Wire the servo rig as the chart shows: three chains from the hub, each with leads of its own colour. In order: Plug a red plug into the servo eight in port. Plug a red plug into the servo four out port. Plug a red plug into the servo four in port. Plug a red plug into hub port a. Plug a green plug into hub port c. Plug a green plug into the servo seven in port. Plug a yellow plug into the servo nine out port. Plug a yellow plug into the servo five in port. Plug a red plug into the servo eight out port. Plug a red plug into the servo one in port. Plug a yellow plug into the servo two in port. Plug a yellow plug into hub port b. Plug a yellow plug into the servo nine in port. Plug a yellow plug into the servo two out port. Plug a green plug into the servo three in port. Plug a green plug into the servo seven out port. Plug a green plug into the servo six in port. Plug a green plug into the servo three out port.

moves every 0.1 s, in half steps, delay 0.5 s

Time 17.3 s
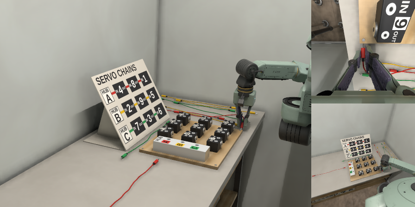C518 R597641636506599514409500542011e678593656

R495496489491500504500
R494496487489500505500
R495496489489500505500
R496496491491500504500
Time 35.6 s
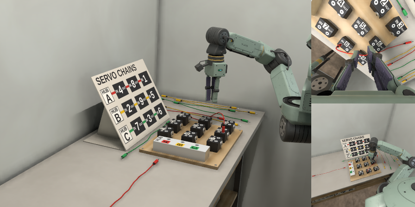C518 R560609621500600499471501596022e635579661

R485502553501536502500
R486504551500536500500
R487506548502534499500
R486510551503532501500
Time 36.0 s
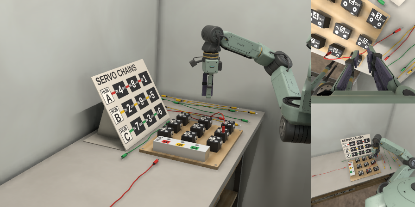C518 R557609636500600499500501600022e637582662

R487516552501532502500
R486520551500532500500
R484522547502530499500
R486524542503528501500
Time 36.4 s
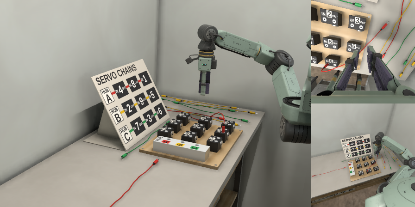C518 R554610648500600499528501596022e637580661

R487526539501528502500
R487526534500526500500
R488526527500524500500
R489526520501524502500
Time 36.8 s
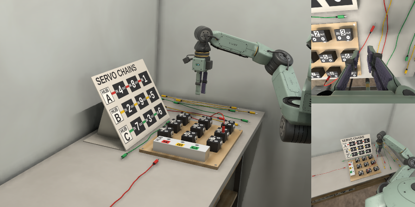C518 R551613659500600499551501586022e636580661

R490526518503522501500
R492526512502520499500
R493530508500520500500
R494534505500516500500e498518510
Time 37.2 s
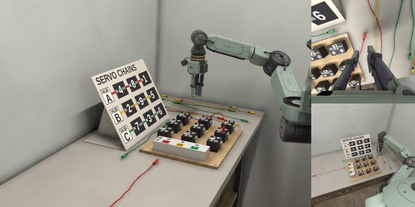C518 R548619668500600499569500572022e634582662

R493536503500512500500e497532517
R494542501500512500500e496542520
R496542502500510500500
R498528501500506500500
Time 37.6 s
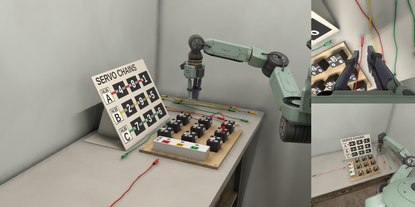C518 R546624672500600500579500561022e633583663

hold
hold
hold
hold
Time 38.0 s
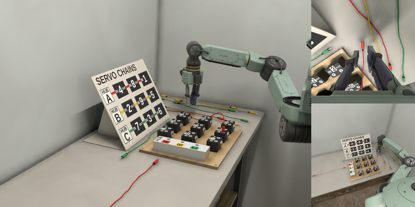C518 R544634672500600499586500551022e632591666

hold
hold
hold
R501500502
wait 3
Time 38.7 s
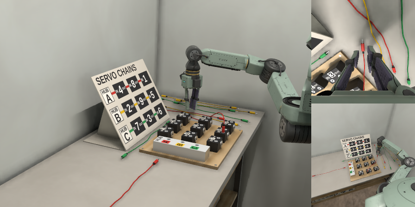C518 R544636673500600499587500550022e633591667

R499506498500498500500
R498516496501494502500
R498522496501492502500
R500526496500492500500
R501528497500494500500
R500526500
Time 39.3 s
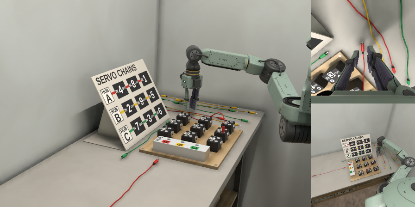C518 R544636673500600499586500550022e633591667

R500522500
R500518500
hold
hold
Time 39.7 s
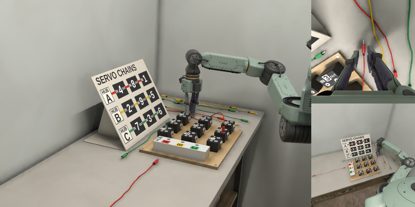C518 R544642672500600500583500555022e633594668

R500500500
hold
hold
hold
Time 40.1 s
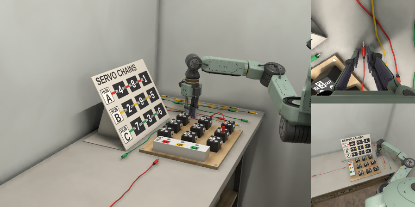C518 R544646672500600500583500555022e634595668

R501500502500498500486
hold
hold
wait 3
R500500500500502500497
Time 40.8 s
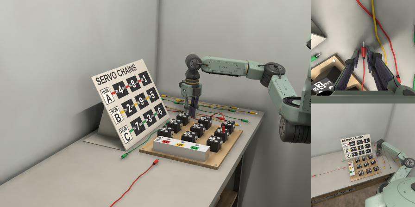C518 R544646672500600500583500556020e634596669

hold
hold
hold
R506486493502494499500
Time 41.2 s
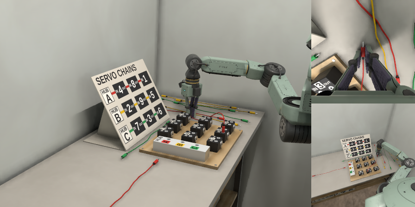C518 R544646672500600500583500556011e634596669

R511474486502490499500
R513476485500488500500
R512488488499486498500
R513494490499482498500
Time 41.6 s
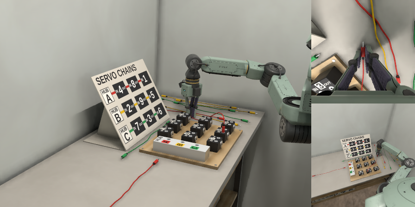C518 R544646672500600500583500555010e634596669

R517494488499480498500
R517494490499478498500
R517496490499476498500
R517498490499474498500
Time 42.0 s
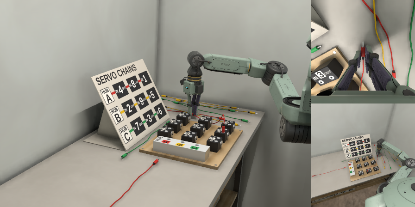C518 R546642670500600500579500561010e636594668

R518498492498474496500
R520498491498472496500
R519498489497470499500
R519498489497468499500
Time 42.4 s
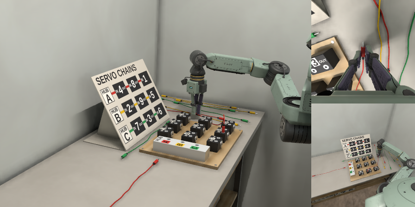C518 R550640667501600500566499575010e639594668

R521498488498468496500
R521498488498466496500
R521500488498464496500
R521500488498466496500
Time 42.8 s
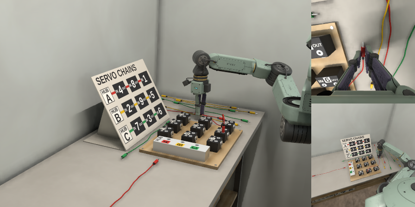C518 R554640665503600500549499587010e642596668

R523500487500464496500e514496498
R523500487502462495500e516478491
R521500488502462495500
R519500489499462494500
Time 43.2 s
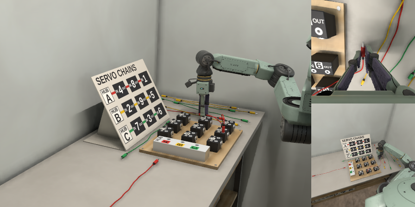C518 R558640662504600499528499596010e644597669

R521500488499462494500
R524502489502464495500
R522502490502464495500
R519500489501464493500e512484492
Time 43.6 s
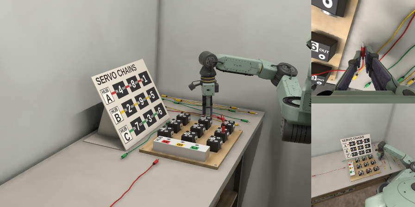C518 R564640659508600502496498600010e647595668

R517500490501466493500e514468487
R517500490502466495500
R516500491502466495500
R514502492500468496500
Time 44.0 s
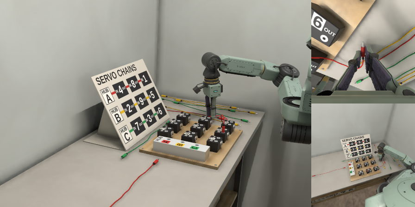C518 R568640657511599506471498596010e649597668

R512500492500470496500
R512500492502472495500
R512502492502474495500
R512504492503476497500e513484490
